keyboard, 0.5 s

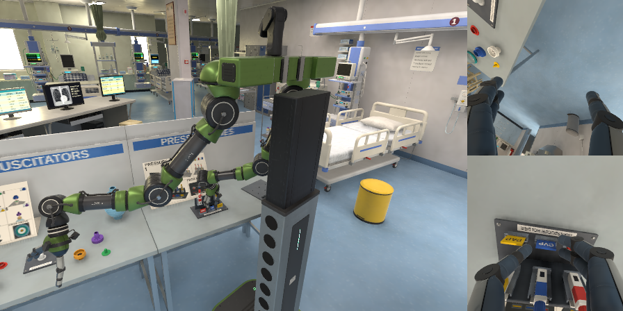R -114 900 1320, -4 100 7, -72 2 -70, 41, tips 0 -30 146, 12 28 147, -12 29 147. L -646 731 660, -45 88 -16, 82 34 -46, 126, tips 0 75 145, 12 -73 147, -12 -73 147. Base. Camera 1717, 1 39 92, 100 -2 0

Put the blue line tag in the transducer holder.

R> d31 r53 s33 z34 thumb 0 -15 0 index 0 16 0 middle 0 15 0
